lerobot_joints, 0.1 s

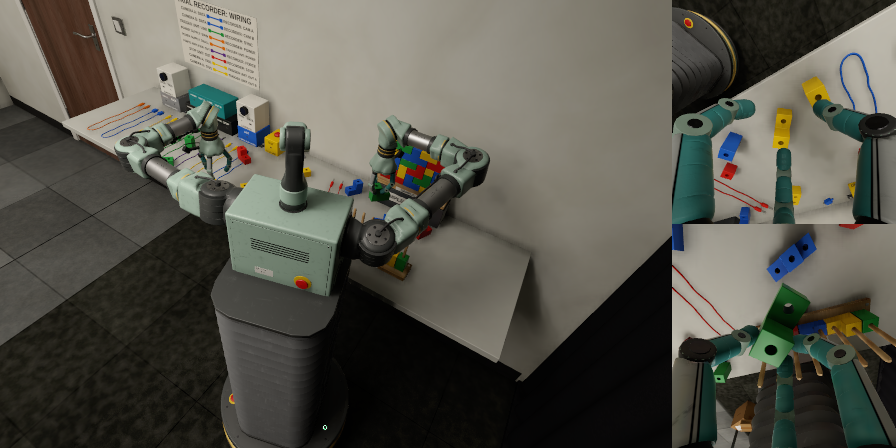R joints 111 38 -102 109 -107 104 7, 460 -172 237, -1 0 -100, -88 -47 1, 29, tips 0 -37 148, 13 8 148, -13 9 148. L joints 80 74 -75 102 -131 118 62, 430 458 159, -1 -1 -100, 27 96 -1, 67, tips 0 42 147, 36 -21 146, -36 -21 147. Torso joints 408. Base. Camera -638 -219 1069, 72 12 -69, 26 -96 10
{"right_j1.pos": 111.1, "right_j2.pos": 38.3, "right_j3.pos": -102.0, "right_j4.pos": 109.0, "right_j5.pos": -106.7, "right_j6.pos": 104.3, "right_j7.pos": 7.4, "right_grip.pos": 21, "right_thumb_x.pos": 0.0, "right_thumb_y.pos": -36.6, "right_thumb_z.pos": 147.7, "right_index_x.pos": 13.3, "right_index_y.pos": 8.2, "right_index_z.pos": 147.7, "right_middle_x.pos": -12.8, "right_middle_y.pos": 8.7, "right_middle_z.pos": 147.9, "left_j1.pos": 80.4, "left_j2.pos": 74.1, "left_j3.pos": -75.0, "left_j4.pos": 102.0, "left_j5.pos": -131.0, "left_j6.pos": 118.4, "left_j7.pos": 61.8, "left_grip.pos": 47, "left_thumb_x.pos": 0.0, "left_thumb_y.pos": 41.7, "left_thumb_z.pos": 146.6, "left_index_x.pos": 35.8, "left_index_y.pos": -20.6, "left_index_z.pos": 146.4, "left_middle_x.pos": -36.0, "left_middle_y.pos": -20.9, "left_middle_z.pos": 146.7, "t1.pos": 408.4, "forward.pos": 0.0, "left.pos": 0.0, "turn_left.pos": 0.0}

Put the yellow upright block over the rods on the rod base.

{"right_j1.pos": 116.9, "right_j2.pos": 42.4, "right_j3.pos": -104.6, "right_j4.pos": 114.7, "right_j5.pos": -103.6, "right_j6.pos": 105.1, "right_j7.pos": -28.8, "right_grip.pos": 10, "right_thumb_x.pos": 0.0, "right_thumb_y.pos": -24.8, "right_thumb_z.pos": 144.7, "right_index_x.pos": 10.4, "right_index_y.pos": 0.3, "right_index_z.pos": 144.8, "right_middle_x.pos": -9.2, "right_middle_y.pos": 0.6, "right_middle_z.pos": 145.1, "left_j1.pos": 75.9, "left_j2.pos": 70.5, "left_j3.pos": -75.5, "left_j4.pos": 91.5, "left_j5.pos": -130.6, "left_j6.pos": 111.0, "left_j7.pos": 58.6, "left_grip.pos": 48, "left_thumb_x.pos": 0.0, "left_thumb_y.pos": 42.0, "left_thumb_z.pos": 146.6, "left_index_x.pos": 36.0, "left_index_y.pos": -20.8, "left_index_z.pos": 146.4, "left_middle_x.pos": -36.2, "left_middle_y.pos": -21.2, "left_middle_z.pos": 146.8, "t1.pos": 408.4, "forward.pos": -0.1, "left.pos": 0.0, "turn_left.pos": 0.0}
